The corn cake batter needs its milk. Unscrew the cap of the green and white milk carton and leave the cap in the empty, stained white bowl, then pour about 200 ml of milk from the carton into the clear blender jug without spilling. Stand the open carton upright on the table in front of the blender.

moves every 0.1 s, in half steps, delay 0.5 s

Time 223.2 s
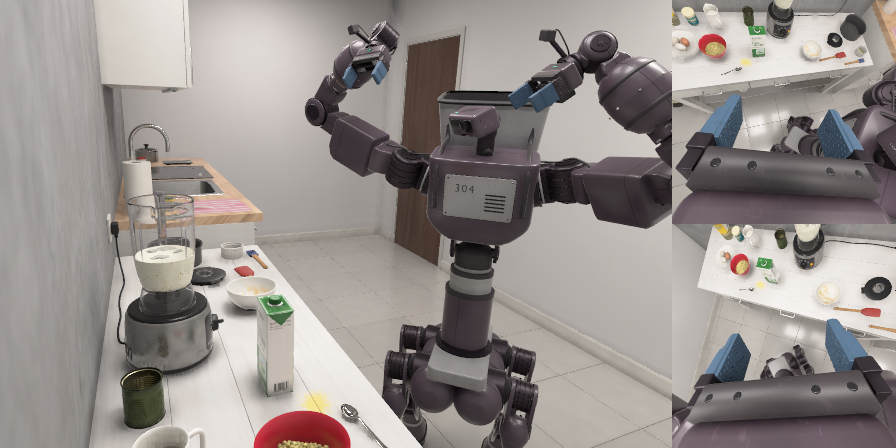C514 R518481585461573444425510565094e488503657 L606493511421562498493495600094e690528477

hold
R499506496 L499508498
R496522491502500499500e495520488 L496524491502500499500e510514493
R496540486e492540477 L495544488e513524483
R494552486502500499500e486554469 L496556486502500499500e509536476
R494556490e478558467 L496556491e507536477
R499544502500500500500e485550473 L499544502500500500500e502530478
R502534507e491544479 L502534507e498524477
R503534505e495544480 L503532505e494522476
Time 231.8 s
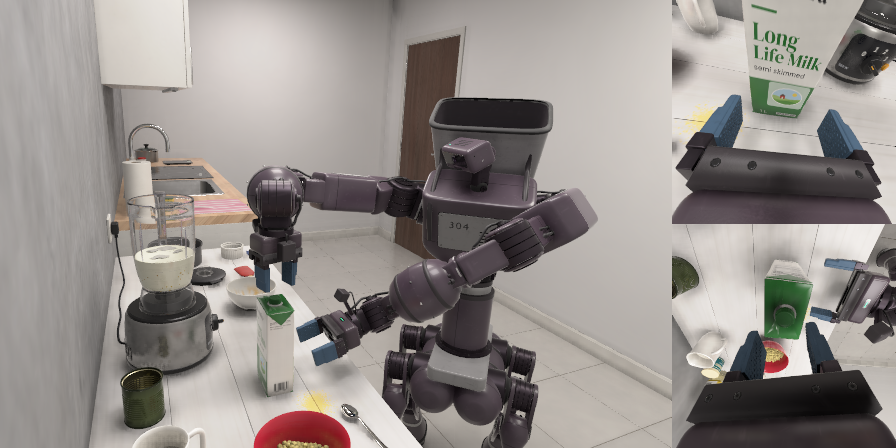C514 R474589467500600500577500564051e469554552 L489629475412526460458500591094e599567482

hold
hold
hold
hold
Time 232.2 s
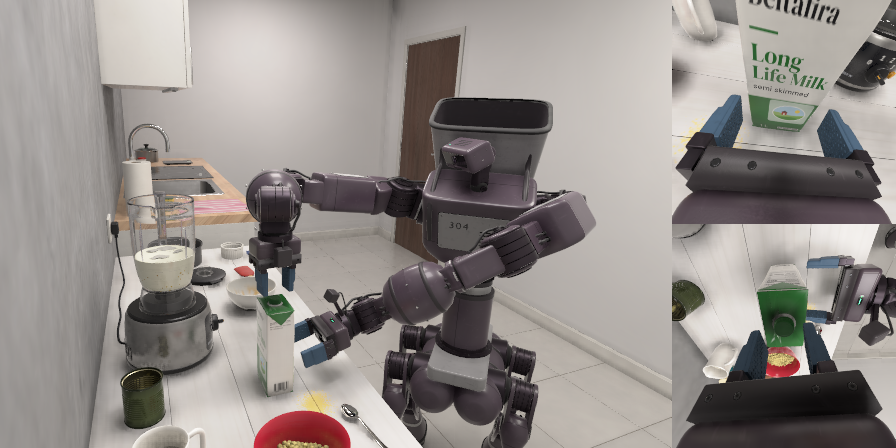C514 R473592469500600500586500552046e468555554 L484628472412526460458500591094e598572484

hold
hold
hold
Le505510497
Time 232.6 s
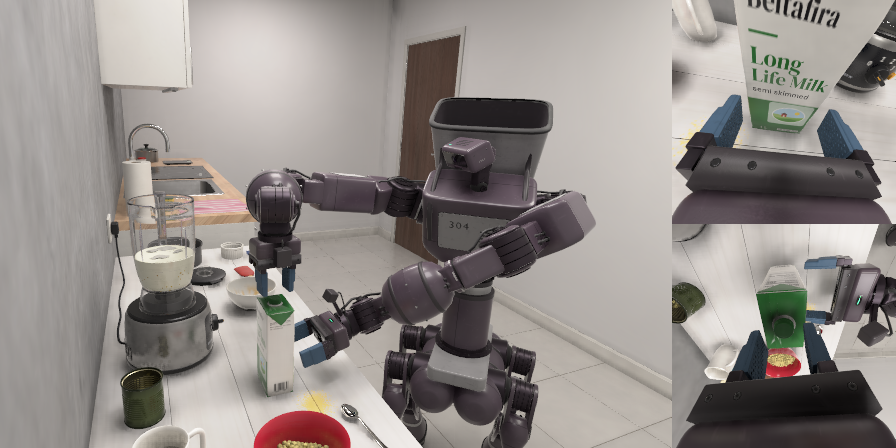C514 R473592469500600500586500551046e468555554 L483628471412526460458500591094e598572484

Le513528491
Le520540487
L500500500e520546487
Le519546491
L500498500e518546495
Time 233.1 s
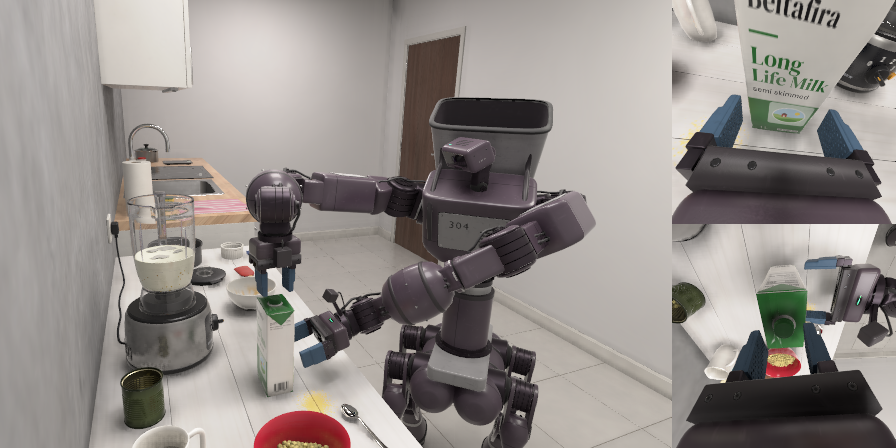C514 R473592469500600500586500551046e468555554 L483627471412526460458500591094e598572484

L499498498e515544500
R500506500 L491502493e502530507
R500512500 L482502491e488514513
R500516500 L472502490e476506520
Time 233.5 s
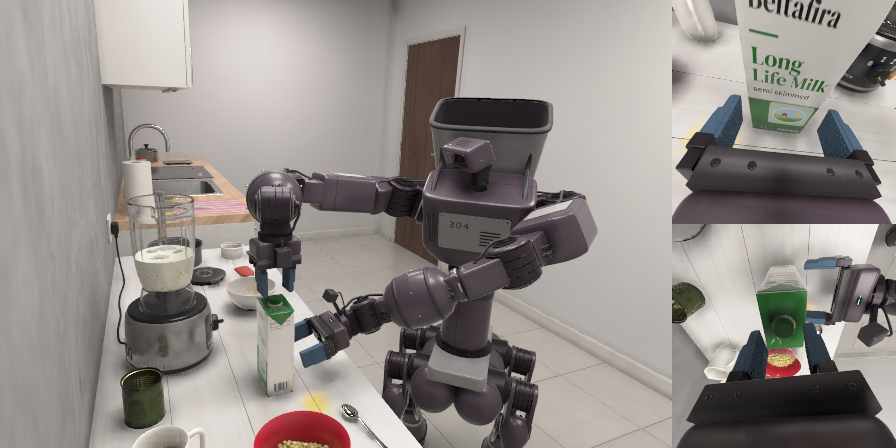C514 R473592469500600500586500551046e468555554 L483628471412526460458500591094e601579482

R500516500 L466502486
R500516500 L465504484
R500516500 L466502486e472516534
R500514500 L472500490e476518533
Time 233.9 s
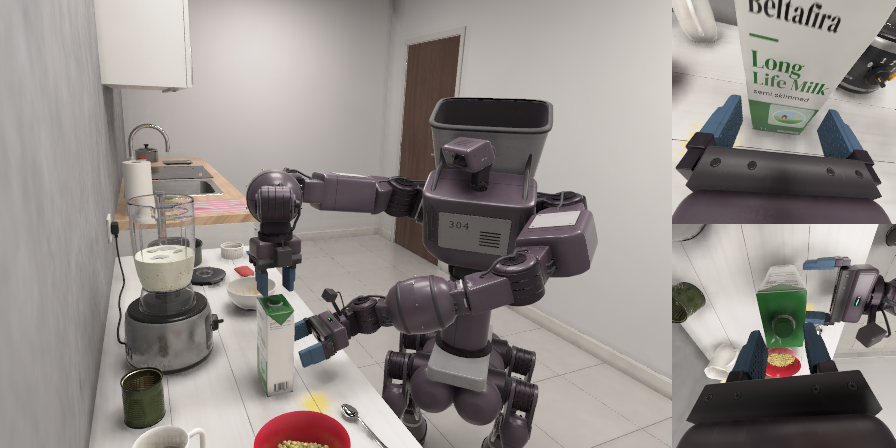C514 R473592469500600500586500551046e468555554 L483628471412526460458500591094e604587482

R500510500 L480502490
R500504500 L490502493
R500502500
hold
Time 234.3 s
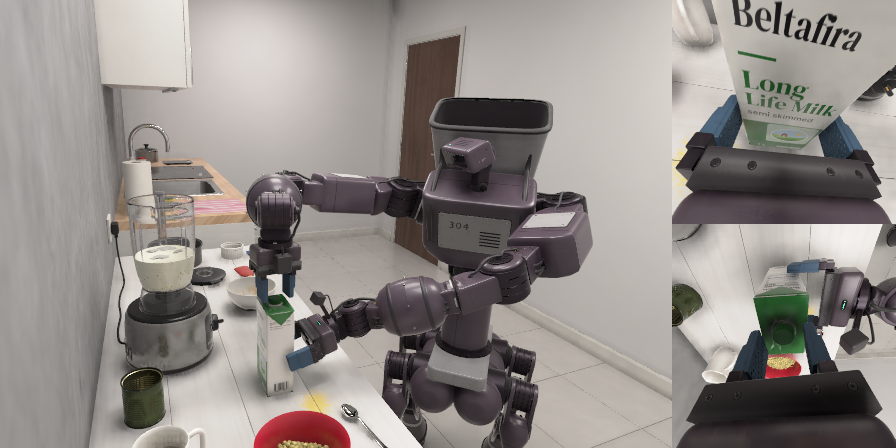C514 R473596469500600500586500551046e467557554 L476628467412526460458500591094e598588487

R500500500500500500460 L500500500500500500491
R500500500500500500460
R500500500500500500460
R500500500500500500460
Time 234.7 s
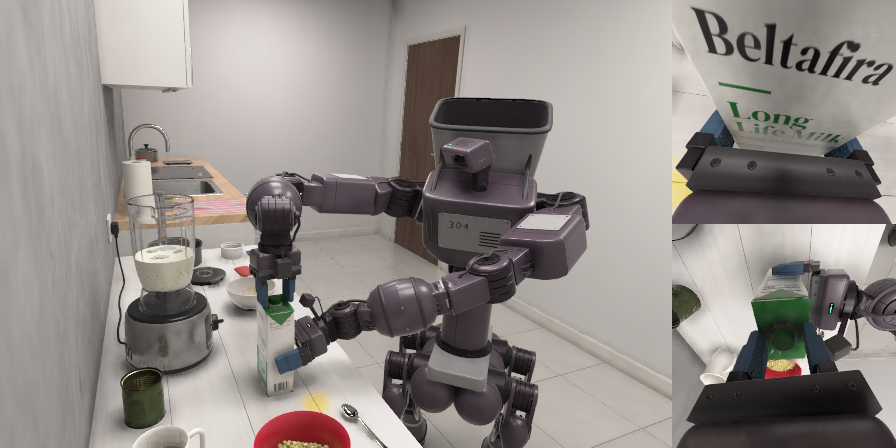C514 R473598469500600500586500551046e467558554 L471628466412526460458500591094e594591493

R500500500500500500472
hold
hold
hold
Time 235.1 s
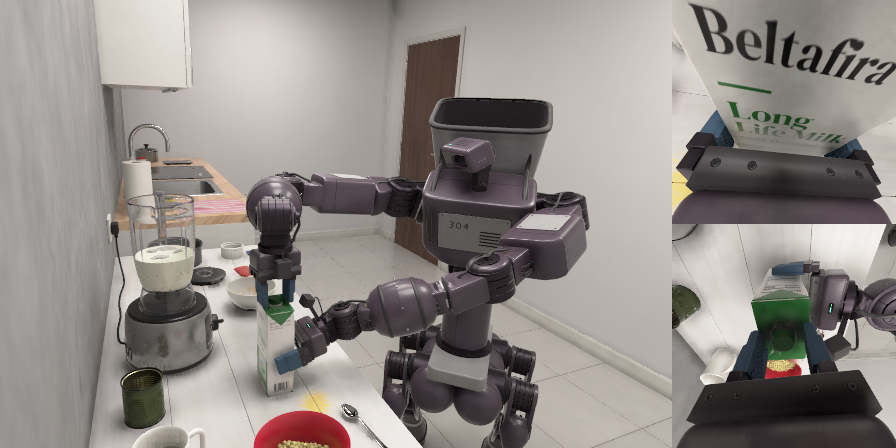C514 R473598469500600500586500551042e467558554 L471628466412526460458500591090e594591493

hold
hold
R500500500501458498500
R500500500501416498500
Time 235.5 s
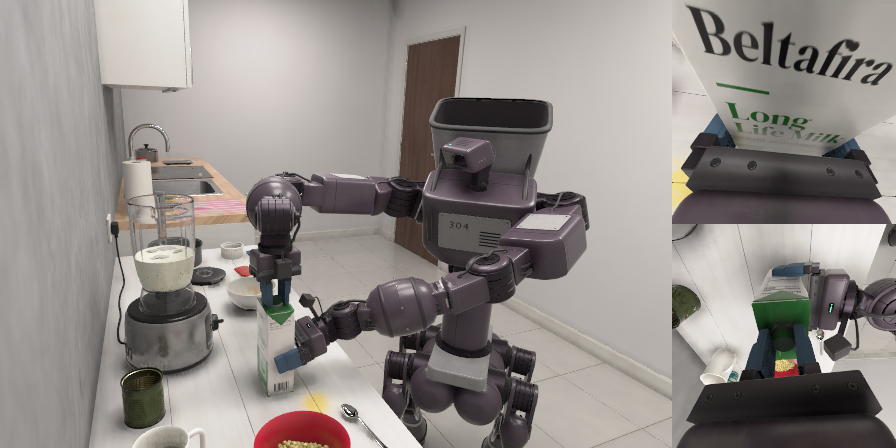C514 R473598469500600500586500551026e467558554 L471628466412526460458500591089e594591493

R500500500500398500500
R500500500501396498500
R500502500501396498500
R500502500501398498500
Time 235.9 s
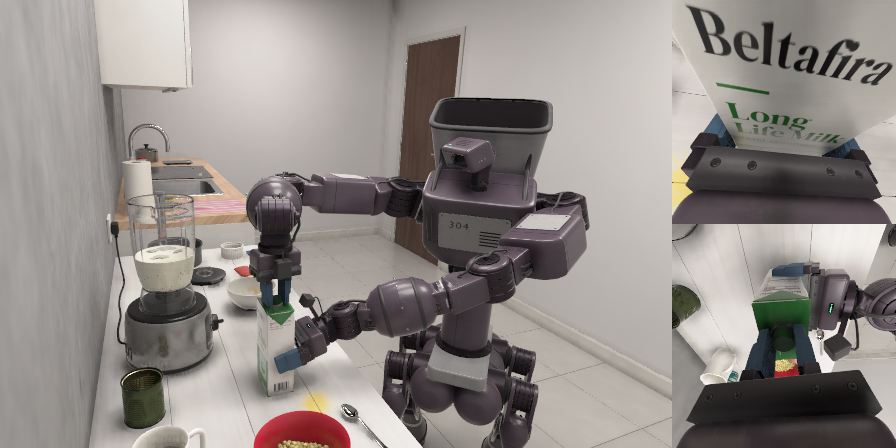C514 R473598469500600500586500551026e467558554 L471628466412526460458500591089e594591493

R500502500501400498500
R500502500501400498500
R500502500501398498500
R500502500501398498500e500496500
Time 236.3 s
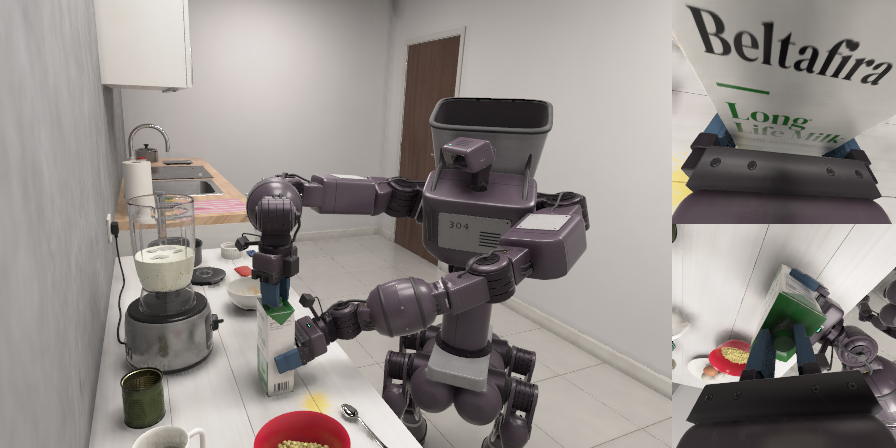C514 R473598469500600500534500594026e467558554 L471628465412526459458500591089e594591493

R500502500501398498500
R500502500501398498500
R500504500502398499500
R500504500502398499500
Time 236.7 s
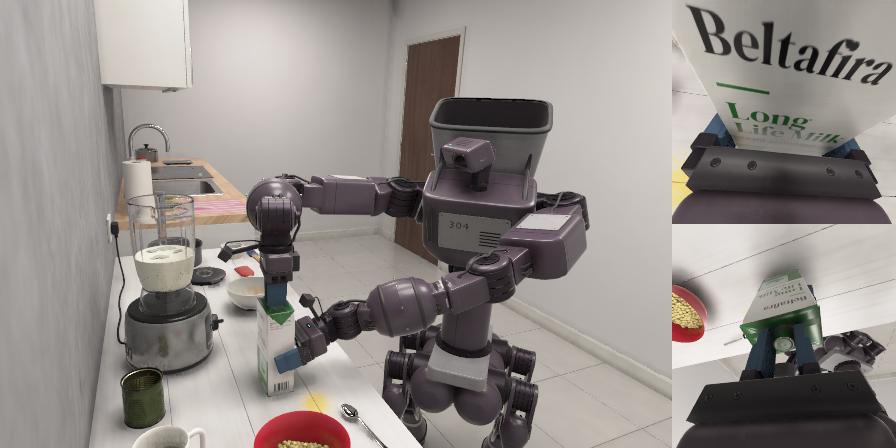C514 R473598469500600500460500592026e467559554 L471628465412526460458500591089e594591493

R500504500502398499500
R500504500501398498500
R500504500502398499500
R500504500502400499500
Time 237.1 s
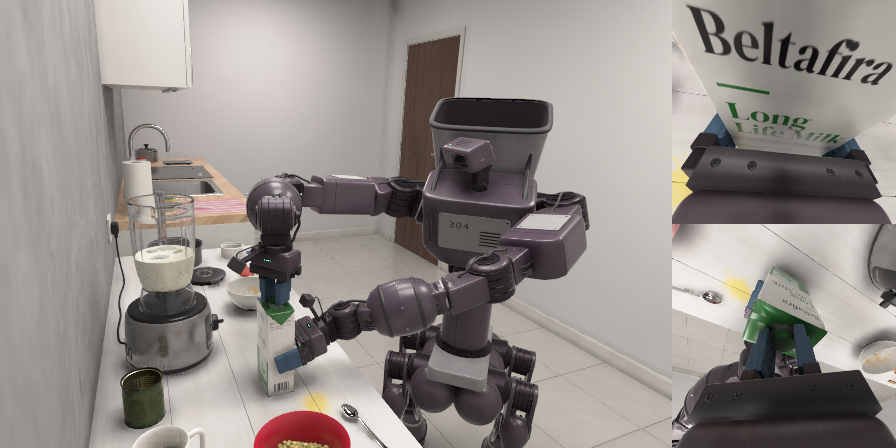C514 R473598469500600499408500539026e467559555 L471628465412526460458500591089e594591493

R500504500502400499500
R499504502502398499500
R500506500501398498500
R500506500502398501500e500496500
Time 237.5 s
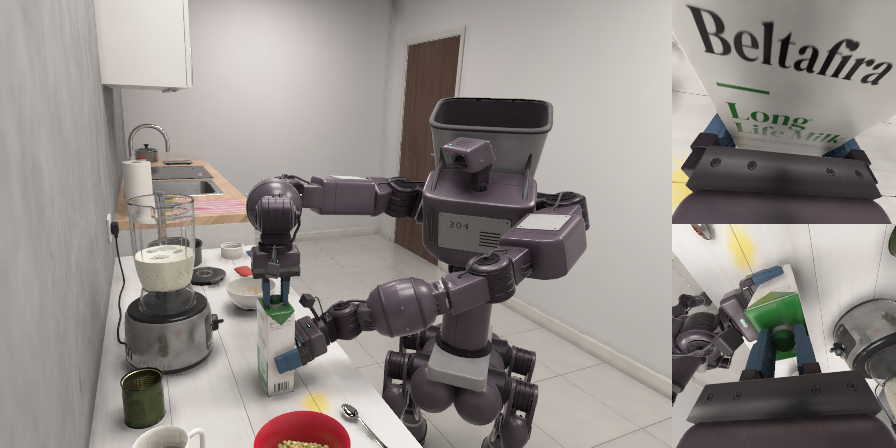C514 R473598469500600499407500464026e467560555 L471628465412526460458500591089e594591493

R500506500502398501500
R500506500502398499500
R499506502502398499500
R500506500500398500500
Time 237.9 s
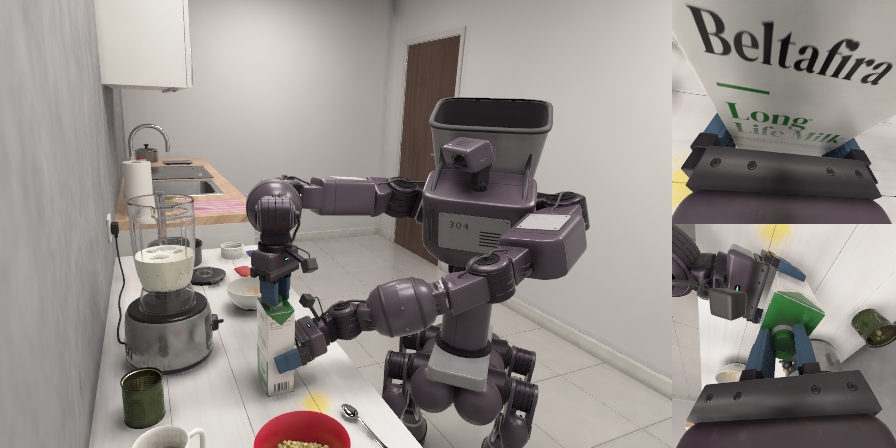C514 R473597469500600499457500410026e467560554 L471628466412526460458500591089e594591493

R500506500500398500500
R499506502502406501500
R498500501502442501500
R498490499500478500500
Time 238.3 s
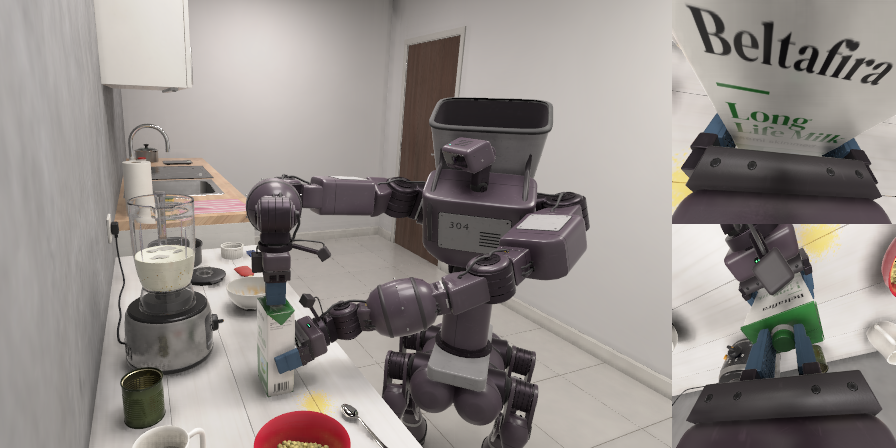C514 R473597469501600499531499405026e467560554 L471628466412526460458500591089e594591493

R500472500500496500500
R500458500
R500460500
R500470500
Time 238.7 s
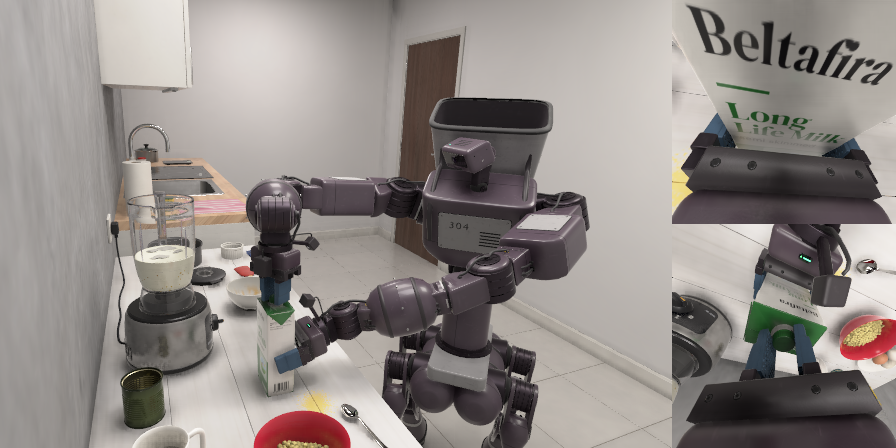C514 R473597469500600500587500451026e467560554 L471628466412526460458500591089e594591493

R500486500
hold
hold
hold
